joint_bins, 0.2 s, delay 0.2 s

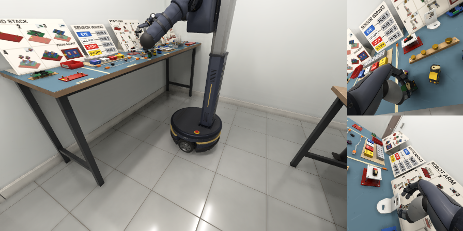R joints 75 29 -79 62 105 -41 -37, 705 -86 975, 15 21 -97, 55 80 26, 34, tips 15 22 125, 24 71 125, 6 71 125, -10 40 66, -22 39 59. L joints 34 41 -61 130 14 -100 81, 429 146 889, 0 -3 -100, -97 -25 1, 15, tips 15 -31 124, 23 -61 125, 6 -61 125, -10 -42 56, -22 -42 51. Torso joints 729. Base. Camera -370 1202 1127, 39 -73 -55, -88 -48 2

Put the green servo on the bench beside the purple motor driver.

128 128 128 128 128 128 128 89 128 128 128 128 128 128 128 128 128 128 128 128 128 128 128 128 128 128 128 128 128 128 57 128 133 129 128 124 129 128 125 129 128 128 128 128 128 128 128 128 128 128
